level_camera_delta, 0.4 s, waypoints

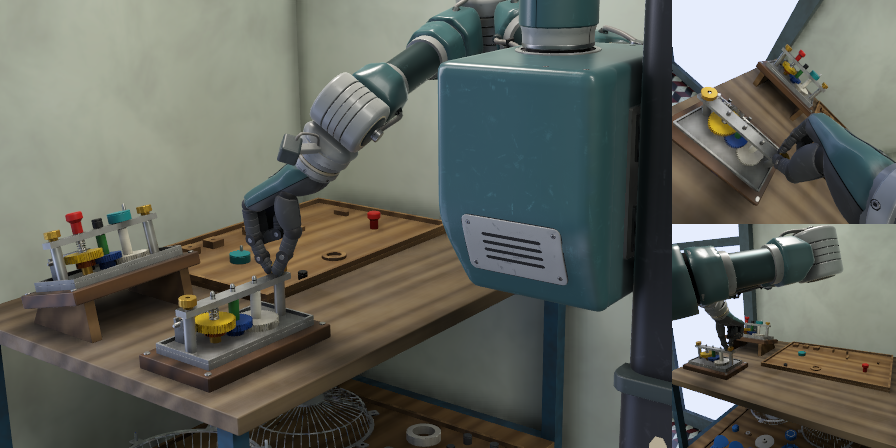R -88 424 1326, 0 100 -1, -86 0 52, 0, tips 20 41 123, 16 56 124, 6 45 63, -10 43 56, -22 42 50. Camera 518, -1 27 96, 100 3 0

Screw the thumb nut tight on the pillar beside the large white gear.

R501501502500500500500t498503499i501495498m501499501r500500500l500500501
